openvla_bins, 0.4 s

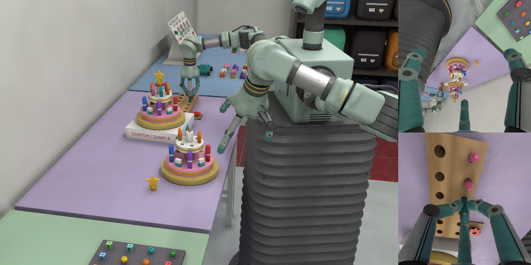R -44 -187 2189, 0 91 42, 86 22 -47, 7, tips 0 -12 146, 10 6 146, -10 5 146. L 100 -4 1156, -20 66 72, -55 54 -64, 142, tips 0 82 147, 71 -41 147, -71 -41 147. Base. Camera 831, 1 -90 -43

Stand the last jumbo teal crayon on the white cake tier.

129 76 60 128 130 129 0 128 128 128 128 128 128 128 128 128 128 128 128 128 128 128 255 128 128 128 128 128 128 128 128 128 128 128 128
